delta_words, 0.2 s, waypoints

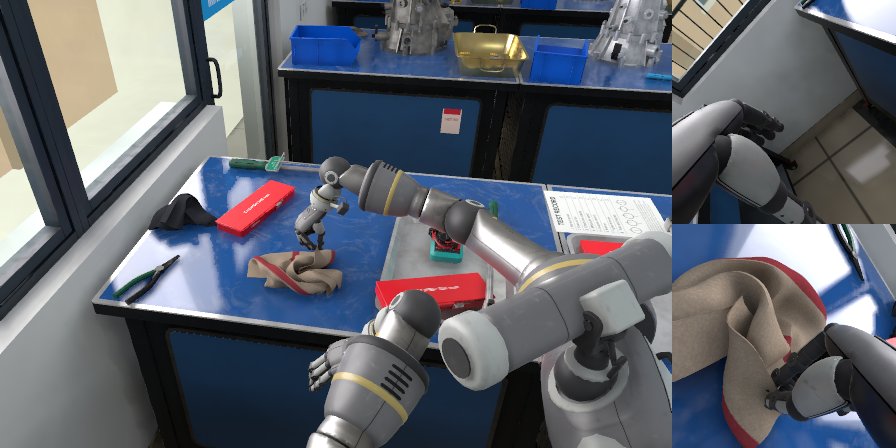R -51 803 1054, 24 97 4, -96 24 -15, 0, tips 12 30 105, 20 40 105, 5 41 105, -8 33 50, -18 33 45. L 16 720 586, 0 100 0, 98 0 -18, 81, tips 13 10 103, 18 -89 104, 3 -90 105, -11 -90 102, -24 -88 86. Camera 845, 0 57 82, 100 0 0

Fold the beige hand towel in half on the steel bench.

R left 1 up 16 tipnear 1 cw 2 tipleft 4t501516494i498494498m499493497r500501499l500500498 L right 0
